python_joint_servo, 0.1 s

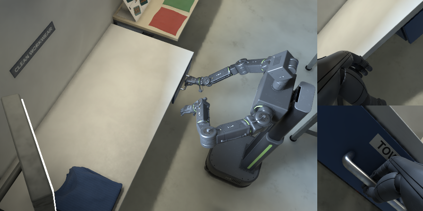R joints 36 25 -76 51 -41 -27 114, 610 -205 673, 39 0 -92, 92 1 39, 0, tips 13 38 102, 18 43 106, 4 35 102, -10 36 101, -23 47 92. L joints 90 46 -116 117 45 -62 89, 479 153 894, -14 0 -99, -99 -1 14, 58, tips 12 -4 104, 18 -75 105, 4 -74 105, -10 -75 102, -23 -77 91. Torso joints 758. Base. Camera 347 1098 2641, 17 -46 -87, -92 -40 3
right.servo_j([0.633, 0.433, -1.319, 0.885, -0.719, -0.465, 1.990])
right.gripper.move(0.000)
right.move_thumb(0.013, 0.038, 0.102)
right.move_index(0.018, 0.043, 0.106)
right.move_middle(0.004, 0.035, 0.102)
right.move_ring(-0.010, 0.036, 0.101)
right.move_little(-0.023, 0.047, 0.092)
left.servo_j([1.570, 0.803, -2.029, 2.044, 0.788, -1.086, 1.547])
left.gripper.move(0.058)
left.move_thumb(0.012, -0.004, 0.104)
left.move_index(0.018, -0.075, 0.105)
left.move_middle(0.004, -0.074, 0.105)
left.move_ring(-0.010, -0.075, 0.102)
left.move_little(-0.023, -0.077, 0.091)
torso.move(0.758)
base.move(0.000, 0.000, 0.000)

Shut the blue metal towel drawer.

right.servo_j([0.650, 0.416, -1.318, 0.858, -0.703, -0.453, 1.976])
right.move_thumb(0.018, 0.066, 0.085)
right.move_index(0.015, 0.022, 0.096)
right.move_middle(0.004, 0.033, 0.100)
right.move_ring(-0.009, 0.034, 0.100)
right.move_little(-0.023, 0.047, 0.091)
left.servo_j([1.569, 0.804, -2.030, 2.044, 0.787, -1.085, 1.547])
left.gripper.move(0.059)
left.move_thumb(0.013, -0.003, 0.104)
left.move_little(-0.023, -0.076, 0.091)
